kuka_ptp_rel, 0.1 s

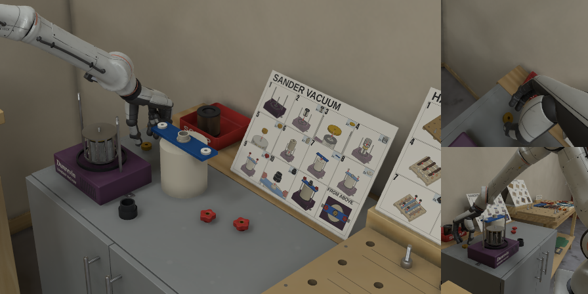R joints 21 25 104 30 24 -57, 687 -170 45, -1 0 -100, 100 -1 -1, 40, tips 22 35 176, 33 97 178, 9 97 178, -14 57 94, -30 56 85. Torso joints 435. Base. Camera -686 -1413 1114, 70 50 -51, 59 -81 1

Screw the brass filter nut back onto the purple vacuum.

PTP_REL {A1 0.12, A2 0.52, A3 0.37, A4 1.68, A5 -0.76, A6 -1.49}
GRIP(40.1)
